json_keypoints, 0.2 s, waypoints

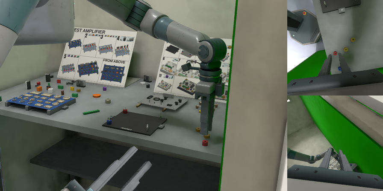R 221 -216 169, 81 36 46, 59 -43 -69, 30. L 560 98 59, 0 -1 -100, 74 68 0, 29. Base. Camera 23 -802 512, 32 89 -31, 94 -33 1
{"right": {"points": [123.6, -259.4, 113.7, 206.1, -205.1, 186.5, 235.4, -226.6, 151.9]}, "left": {"points": [560.3, 99.0, 178.9, 578.4, 114.7, 58.8, 542.3, 81.6, 59.0]}, "base": [0.0, 0.0, 0.000]}

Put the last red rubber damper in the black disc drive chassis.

{"left": {"points": [560.2, 98.5, 150.0, 578.4, 115.5, 30.1, 542.6, 82.0, 30.0]}, "base": [-0.1, 0.1, 0.000]}
